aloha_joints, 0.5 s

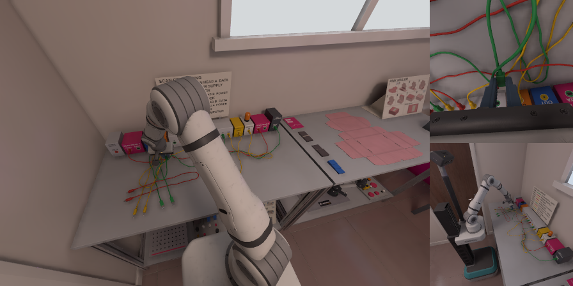R joints -31 36 103 -28 26 61, 597 267 95, 35 -4 -94, 11 99 0, 14. Torso joints 572. Base. Camera 4 132 727, 70 -16 -70, -22 -97 0
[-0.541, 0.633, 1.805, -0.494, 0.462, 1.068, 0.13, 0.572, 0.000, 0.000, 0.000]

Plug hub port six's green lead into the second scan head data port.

[-0.275, 0.545, 1.939, -0.382, 0.342, 0.701, 0.06, 0.572, 0.000, 0.000, 0.000]
